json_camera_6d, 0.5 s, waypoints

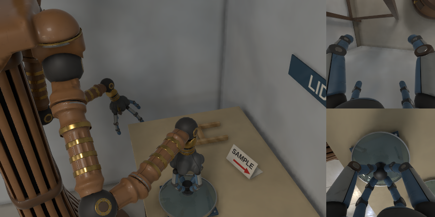R 98 302 1330, 5 82 57, 62 42 -66, 35, tips 0 -29 178, 27 0 178, 1 26 178, -27 2 179. L -212 68 2055, 38 71 59, -49 70 -52, 195, tips 0 110 179, 110 0 179, 0 -110 179, -110 0 179. Base. Camera 1911, -5 -82 -57
{"right": {"position": [0.098, 0.302, 1.330], "rotation": [0.780, -0.391, 0.489, 0.624, 0.416, -0.661], "gripper": 0.035, "thumb": [0.000, -0.029, 0.178], "index": [0.027, 0.000, 0.178], "middle": [0.001, 0.026, 0.178], "ring": [-0.027, 0.002, 0.179]}, "left": {"position": [-0.212, 0.068, 2.055], "rotation": [0.782, 0.096, -0.616, -0.495, 0.696, -0.520], "gripper": 0.195, "thumb": [0.000, 0.110, 0.179], "index": [0.110, 0.000, 0.179], "middle": [0.000, -0.110, 0.179], "ring": [-0.110, 0.000, 0.179]}, "base": [0.000, 0.000, 0.000]}

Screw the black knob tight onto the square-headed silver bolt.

{"right": {"position": [0.098, 0.301, 1.332], "rotation": [0.998, -0.065, 0.005, 0.040, 0.563, -0.826], "gripper": 0.020, "thumb": [0.000, -0.021, 0.173], "index": [0.014, 0.000, 0.172], "middle": [-0.002, 0.014, 0.173], "ring": [-0.011, -0.001, 0.171]}, "left": {"position": [-0.213, 0.068, 2.055], "rotation": [0.782, 0.095, -0.616, -0.495, 0.696, -0.520], "gripper": 0.195, "thumb": [0.000, 0.110, 0.179], "index": [0.110, 0.000, 0.179], "middle": [0.000, -0.110, 0.179], "ring": [-0.110, 0.000, 0.179]}, "base": [0.000, 0.000, 0.000]}
